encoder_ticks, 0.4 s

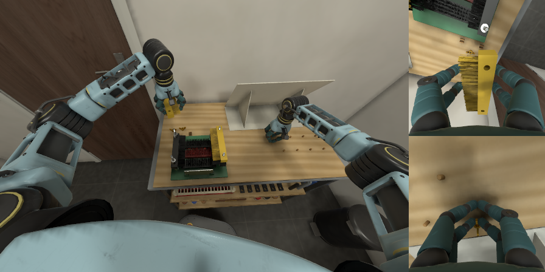R joints 70 30 -82 54 -103 78 111, 589 -248 32, 0 0 -100, -7 100 0, 0, tips 19 -6 132, 19 8 131, -19 9 132, -19 -9 132. L joints 68 45 -58 97 67 -105 -16, 530 239 210, 14 7 -99, -52 86 -1, 51, tips 19 33 131, 19 -34 131, -19 -33 131, -19 34 131. Torso joints 682. Base. Head 11 54. Camera 125 15 611, 57 12 -81, 20 -98 0
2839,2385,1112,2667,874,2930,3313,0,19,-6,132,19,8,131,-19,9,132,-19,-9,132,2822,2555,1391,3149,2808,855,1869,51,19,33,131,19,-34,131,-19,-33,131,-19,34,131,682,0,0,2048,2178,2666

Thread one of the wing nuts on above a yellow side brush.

2867,2469,1112,2810,886,2974,3172,0,19,5,126,19,-7,123,-19,-9,123,-19,9,123,2866,2566,1366,3176,2855,833,1927,36,19,24,130,19,-18,128,-19,-18,128,-19,18,128,681,0,0,2048,2176,2667
